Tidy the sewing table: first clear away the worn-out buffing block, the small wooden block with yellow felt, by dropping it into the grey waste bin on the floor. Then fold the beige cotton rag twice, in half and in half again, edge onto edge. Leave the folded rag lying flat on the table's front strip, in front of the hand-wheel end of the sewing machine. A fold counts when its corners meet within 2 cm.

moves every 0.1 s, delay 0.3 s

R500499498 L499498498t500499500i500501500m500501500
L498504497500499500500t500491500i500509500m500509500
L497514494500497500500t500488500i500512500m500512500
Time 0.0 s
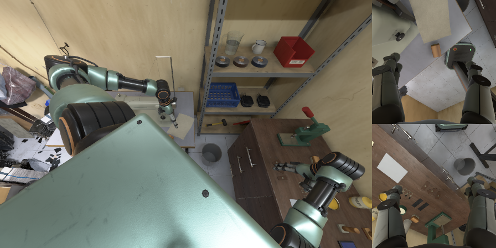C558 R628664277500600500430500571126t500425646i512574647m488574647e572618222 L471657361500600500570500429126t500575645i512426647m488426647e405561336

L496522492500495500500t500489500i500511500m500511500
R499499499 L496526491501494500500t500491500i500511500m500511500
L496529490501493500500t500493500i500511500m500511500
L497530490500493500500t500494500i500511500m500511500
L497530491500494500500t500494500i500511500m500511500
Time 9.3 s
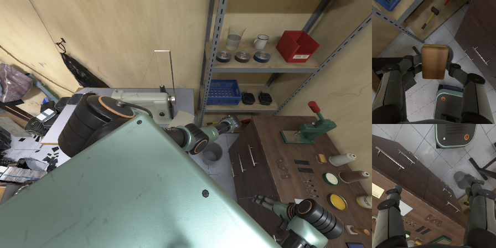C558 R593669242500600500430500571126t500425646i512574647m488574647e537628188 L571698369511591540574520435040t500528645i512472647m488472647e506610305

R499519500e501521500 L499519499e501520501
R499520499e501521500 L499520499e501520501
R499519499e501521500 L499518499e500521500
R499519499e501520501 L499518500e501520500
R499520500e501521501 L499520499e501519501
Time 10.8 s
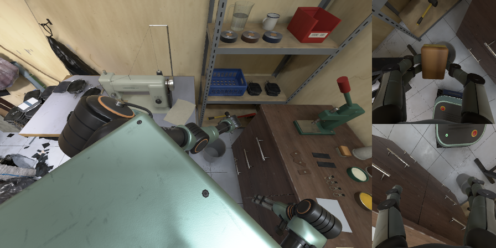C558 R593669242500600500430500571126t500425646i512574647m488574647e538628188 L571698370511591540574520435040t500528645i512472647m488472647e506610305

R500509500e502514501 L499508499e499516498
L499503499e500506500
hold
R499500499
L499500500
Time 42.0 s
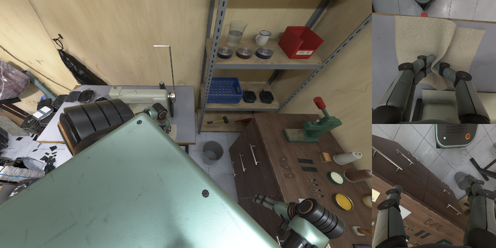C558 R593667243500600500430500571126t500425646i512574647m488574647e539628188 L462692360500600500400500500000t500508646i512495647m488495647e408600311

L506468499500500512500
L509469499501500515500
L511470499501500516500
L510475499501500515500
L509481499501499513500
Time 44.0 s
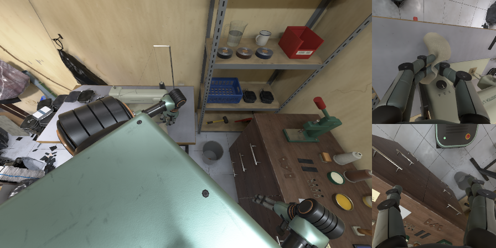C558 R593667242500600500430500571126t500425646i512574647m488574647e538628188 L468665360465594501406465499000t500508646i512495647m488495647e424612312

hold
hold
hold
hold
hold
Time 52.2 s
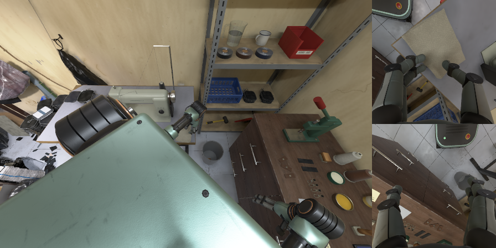C558 R593667242500600500430500571126t500425646i512574647m488574647e538628188 L502685360480598505430483569032t500525646i512476646m488476646e456626300

L491497499496524494500
L491497500496525495500
L492498500496524495500
L493498499497522495500
L494498499498517496500
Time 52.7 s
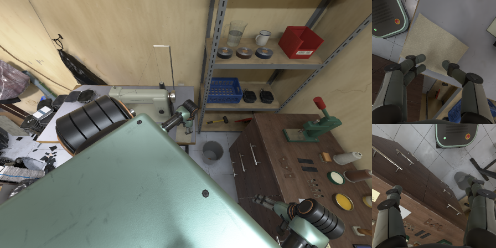C558 R593667242500600500430500571126t500425646i512574647m488574647e538628188 L498684359492600503468494595032t500525646i512476646m488476646e444624302

L496498499498512497500
L498498499499507499500
hold
hold
hold
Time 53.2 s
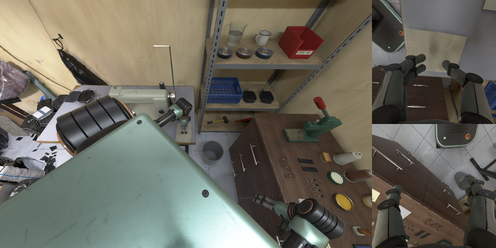C558 R593667242500600500430500571126t500425646i512574647m488574647e538628188 L495684359500600500501500600032t500525646i512476646m488476646e438621305

L499499499
L499504500
L499512501500502500500
L500518501500503500500
L500520500500503500500
L500517500
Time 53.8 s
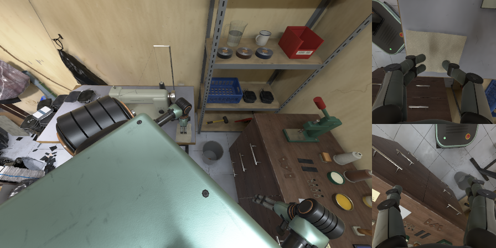C558 R593667242500600500430500571126t500425646i512574647m488574647e538628188 L495685360500600500502500600032t500525646i512476646m488476646e438621304

L500513500
L500507499
L499503499
L499500499
hold
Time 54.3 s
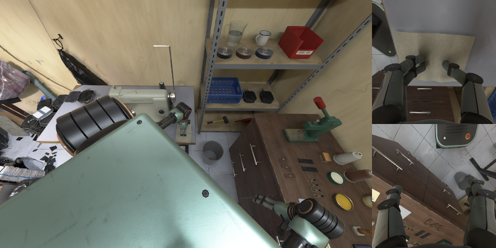C558 R593667242500600500430500571126t500425646i512574647m488574647e538628188 L495695360500600499505501600032t500525646i512476646m488476646e442623303

hold
Lt500495500i500505500m500504500
hold
Lt500495500m500504500
Lt500495500i500505500m500504500
Lt500495500i500505500m500504500
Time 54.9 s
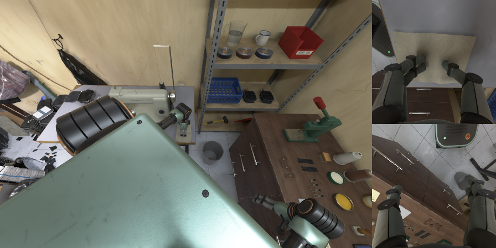C558 R593667242500600500430500571126t500425646i512574647m488574647e538628188 L495695360500600500505500600027t500522645i512478646m488478646e442623303

Lt500495500m500504500
Lt500495500i500505500m500504500
Lt500495500i500505500m500504500
Lt500496500m500504500
Lt500496500i500505500m500504500
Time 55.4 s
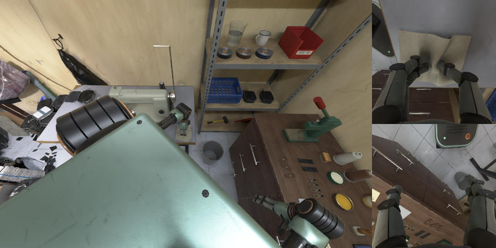C558 R593667243500600500430500571126t500425646i512574647m488574647e538628188 L495695360500600500505500600014t500515645i512484646m488483646e442623303

Lt500496500i500505500m500504500
Lt500496500i500505500m500504500
Lt500496500i500505500m500505500
Lt500495500i500505500m500505500
Lt500495500i500506500m500505500
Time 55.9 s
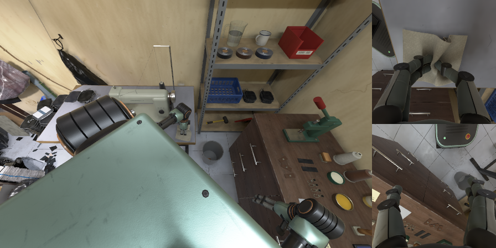C557 R593667243500600500430500571126t500425646i512574647m488574647e538628188 L495695360500600500505500600004t500509645i512491647m488488647e442623303

Lt500499500i500506500m500506500
Li500503499m500506499
Lm500507499
Lm500507499
Lt500494498i500506498m500504498
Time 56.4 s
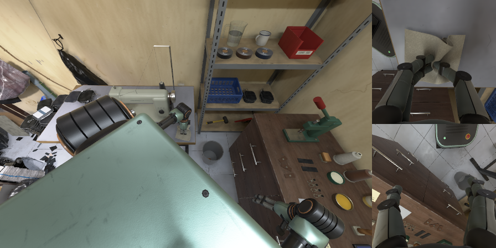C557 R593667243500600500430500571126t500425646i512574647m488574647e538628189 L495695361500600500505500600000t500509647i512493648m488493647e442623303

Lt500491496i500509497m500506497
Lt500488495i500511496m500507496
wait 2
L499489499
L499478499
L500471500
L500470499
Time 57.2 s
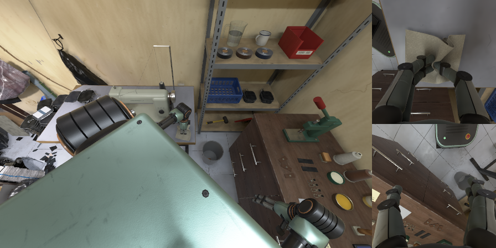C558 R593667243500600500430500571126t500425646i512574647m488574647e538628189 L495693360500600499505501600000t500509646i512494648m488494647e441623303

L498471501502500500500
L497474503504500499500
L495482507509499499500
L493490510515499500500
L492495511518499500500
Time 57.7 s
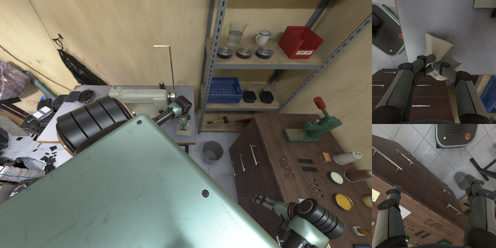C558 R593667242500600500430500571126t500425646i512574647m488574647e538628188 L494678361500600503505497600000t500509646i512494648m488494647e435619307

L492498512518498499500
L492499513518498499500
L492499513518499499500
L493500511516499499500
L494500508512499500500
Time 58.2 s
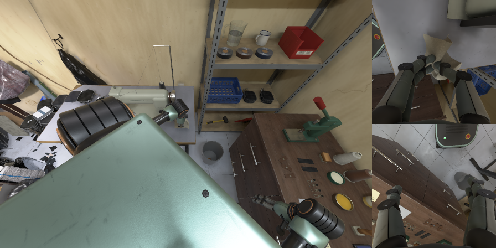C558 R593667242500600500430500571126t500425646i512574647m488574647e538628188 L490676369500594533502467594000t500509646i512495647m488494647e427618301

L496499503507500500500
L498499500503500500500
hold
L500499499
hold
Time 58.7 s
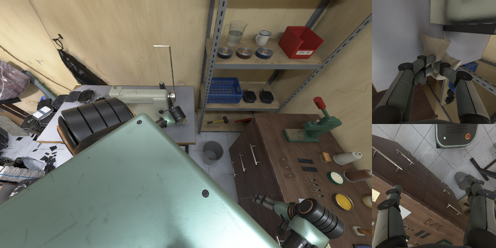C558 R593667243500600500430500571126t500425646i512574647m488574647e539628189 L488676373501587550501450587000t500509646i512495647m488494647e425619295

hold
hold
hold
L500503498507499502500
L500506497513498504500
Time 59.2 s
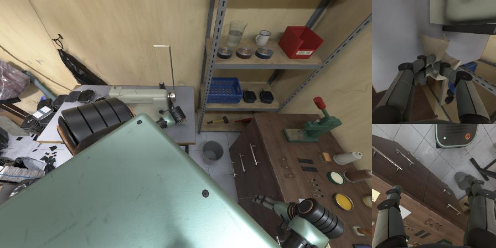C558 R593667243500600500430500571126t500425646i512574647m488574647e538628188 L488676373501587550501450587000t500509646i512495647m488494647e425619295

L500507494516498506500
L500507493516499506500
L500511490513499505500
L500515486508499504500
L500515484502499502500
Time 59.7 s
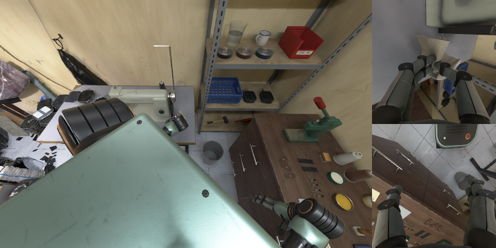C557 R593667243500600500430500571126t500425646i512574647m488574647e538628189 L488679372493574567504433574000t500509646i512495647m488494647e433624281

L499514482498500500500
L499512482495500499500
L499510484495500498500
L499505491
L500501497499500499500
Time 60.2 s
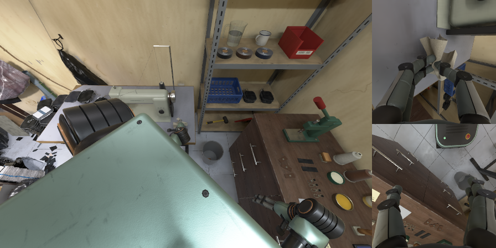C557 R593667243500600500430500571126t500425646i512574647m488574647e538628189 L488687364490572569505431572000t500509646i512495647m488494647e438625271

hold
hold
hold
hold
L499497493503500501500
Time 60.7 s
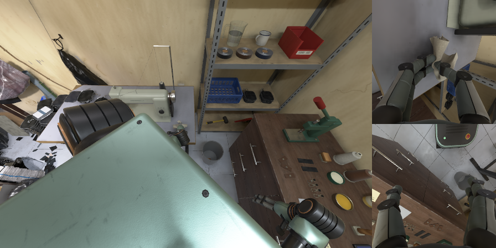C557 R593667243500600500430500571126t500425646i512574647m488574647e538628189 L488688362491574567504433574000t500509646i512495647m488494647e437625269

L499495486505500502500
L499495483506500502500
L500496485505500502500
L500498491503499501500
hold
hold
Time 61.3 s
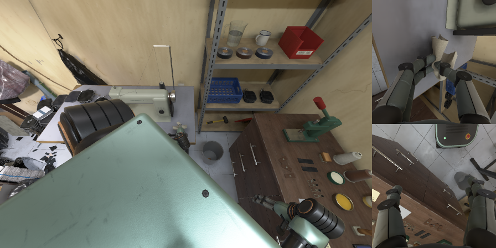C557 R593667243500600500430500571126t500425646i512574647m488574647e538628189 L488687357489569572506428569000t500509646i512495647m488494647e440624261

hold
hold
hold
hold
L499503496498501498500
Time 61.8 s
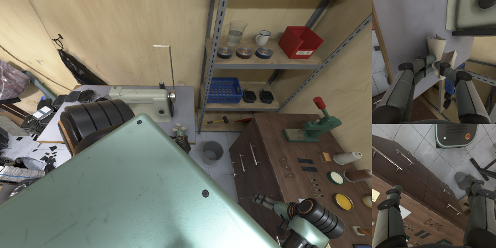C558 R593667243500600500430500571126t500425646i512574647m488574647e538628189 L488687355488567573506427568000t500509646i512495647m488494647e440624259

L499508492495502496500
L499509491494502495500
L498509492493502494500
L498509494492502494500
L499508495493502495500
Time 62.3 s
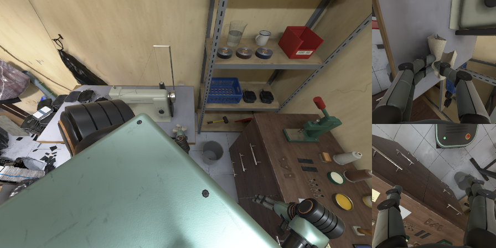C557 R593667243500600500430500571126t500425646i512574647m488574647e538628189 L488689353492571570504430572000t500509646i512495647m488494647e437623260

L499504497496502497500
L499501499498501499500
hold
hold
L500499499
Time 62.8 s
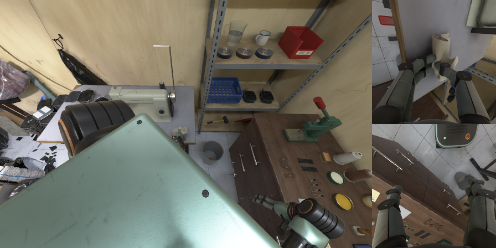C557 R593667243500600500430500571126t500425646i512574647m488574647e539628189 L487693351501579562501438579000t500509646i512495647m488494647e432622263

hold
Lt500490495i500508496m500507497
Lt500496497i500502498m500501498
Lt500504498i500494499m500494499
Lt500508500i500490500m500491500
Lt500508500i500489500m500490500
Li500493500m500494500
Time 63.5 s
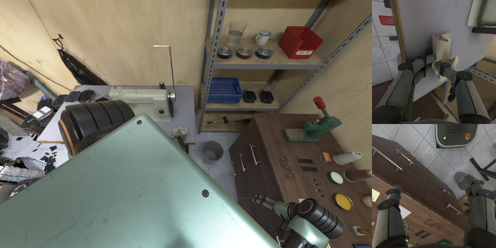C557 R593667243500600500430500571126t500425646i512574647m488574647e538628189 L487693351501579561501439579000t500509645i512494647m488493646e432622263

Lt500502500m500497500
hold
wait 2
L499490497496498499500
L498481495492496497500
L498478499486491495500
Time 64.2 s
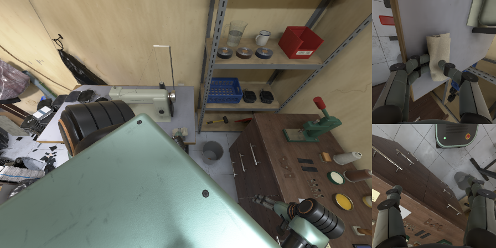C557 R593667243500600500430500571126t500425646i512574647m488574647e538628189 L487693351501579561501439579016t500517645i512484646m488484646e432622263

L497479504481486493500
L497484508482482491500
L497491508485479491500
L497496507488477491500
L497498505489475490500
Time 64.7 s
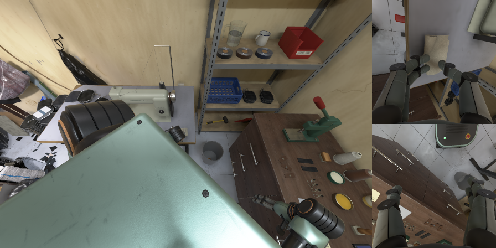C557 R593667243500600500430500571126t500425646i512574647m488574647e538628189 L487684350500591542482459589016t500517645i512484646m488484646e425620279

L498498505490475490500
L497499506490475491500
L497500506490476491500
L497500506490476491500
L497500506490475491500
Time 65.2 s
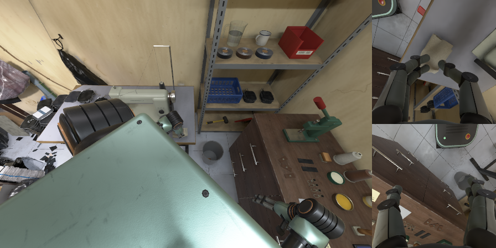C557 R593667243500600500430500571126t500425646i512574647m488574647e538628189 L485683353503598522438485577016t500517645i512484646m488484646e419616295

L497500506491476491500
L497501505491476490500
L496501504490475490500
L497501504490475491500
L497503503491477491500
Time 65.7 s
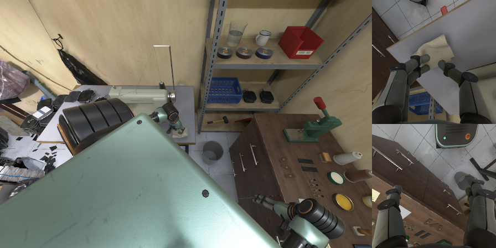C558 R593667242500600500430500571126t500425646i512574647m488574647e539628188 L484684357514599507409510541016t500517645i512484646m488484646e414608306

L497510503494485493500
L498517504497493496500
L499519502
L499516499500500499500
L500509498
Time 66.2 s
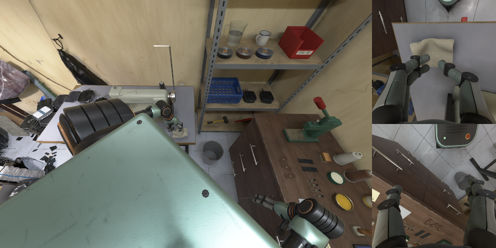C558 R593667242500600500430500571126t500425646i512574647m488574647e539628188 L483687359527596500404527502016t500517645i512484646m488484646e412605309

hold
hold
hold
L501499500501500501500t500505500i500496500m500496500
L503499500501500503500t500516500i500487500m500487500
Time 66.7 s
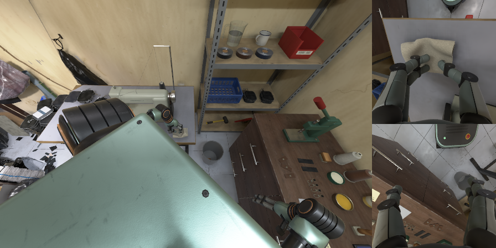C558 R593667243500600500430500571126t500425646i512574647m488574647e539628189 L483693360529596499404529501016t500516645i512484646m488484646e415608307

L504499499500500504500t500527499i500479500m500479500
L504499498500500504500t500530498i500480500m500480500
L503500499500500504500t500527498
L503501499500500504500t500520499
L503502498500499504500
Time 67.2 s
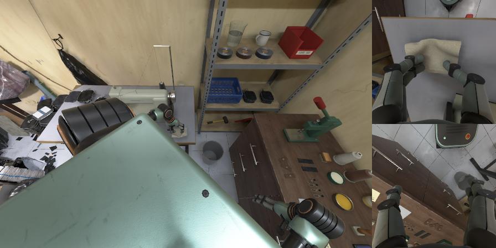C557 R593667243500600500430500571126t500425646i512574647m488574647e538628189 L484693360524597500403524501051t500535644i512467647m488467647e417610306

L503502499500499503500t500505501i500501500m500501500
L503501498500500503500t500491502i500504500m500504500
L503501498500500504500t500485502i500507500m500507500
L504501499500500504500t500493502i500499500m500499500
L504501499500500504500t500495501
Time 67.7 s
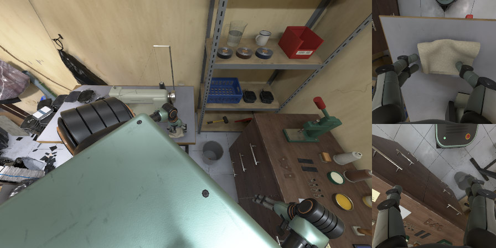C557 R593667243500600500430500571126t500425646i512574647m488574647e538628189 L486693360516599500401516501072t500551644i512462647m488462646e422614305

L504501499500500504500t500497500i500504500m500503500
L504501499500500504500t500494500i500507500m500507500
L504501499500500504500t500496500m500507500
L503501499500500504500
L502500499500500503500t500498500i500503500m500503500
